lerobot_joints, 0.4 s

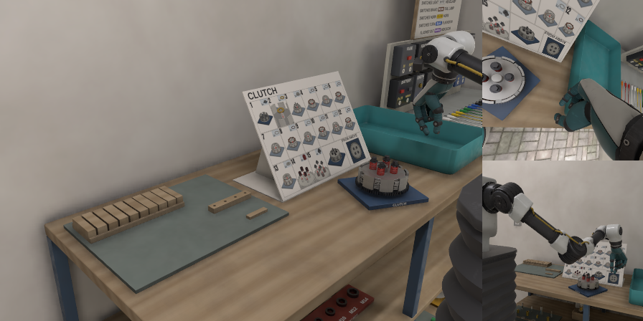R joints 27 42 77 33 -92 10, 453 -540 154, -36 9 -93, 86 -35 -37, 9, tips 15 30 124, 15 64 126, 6 43 74, -10 40 66, -21 39 60. Torso joints 439. Base. Camera -14 593 512, 68 -63 -37, -68 -73 -1
{"j1.pos": 26.9, "j2.pos": 42.2, "j3.pos": 76.9, "j4.pos": 32.7, "j5.pos": -92.0, "j6.pos": 10.4, "grip.pos": 9, "thumb_x.pos": 15.0, "thumb_y.pos": 30.1, "thumb_z.pos": 124.1, "index_x.pos": 15.5, "index_y.pos": 64.0, "index_z.pos": 125.6, "middle_x.pos": 6.2, "middle_y.pos": 43.4, "middle_z.pos": 73.9, "ring_x.pos": -9.6, "ring_y.pos": 40.2, "ring_z.pos": 65.6, "little_x.pos": -21.3, "little_y.pos": 38.7, "little_z.pos": 59.6, "t1.pos": 438.6, "forward.pos": 0.0, "left.pos": 0.0, "turn_left.pos": 0.0}

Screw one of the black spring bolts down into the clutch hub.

{"j1.pos": 35.3, "j2.pos": 36.9, "j3.pos": 69.2, "j4.pos": 45.9, "j5.pos": -95.7, "j6.pos": -31.7, "grip.pos": 8, "thumb_x.pos": 14.8, "thumb_y.pos": 30.1, "thumb_z.pos": 124.1, "index_x.pos": 15.5, "index_y.pos": 63.6, "index_z.pos": 125.6, "middle_x.pos": 5.8, "middle_y.pos": 43.5, "middle_z.pos": 73.8, "ring_x.pos": -9.7, "ring_y.pos": 40.1, "ring_z.pos": 64.9, "little_x.pos": -20.7, "little_y.pos": 38.6, "little_z.pos": 59.6, "t1.pos": 438.6, "forward.pos": 0.0, "left.pos": 0.1, "turn_left.pos": 0.0}
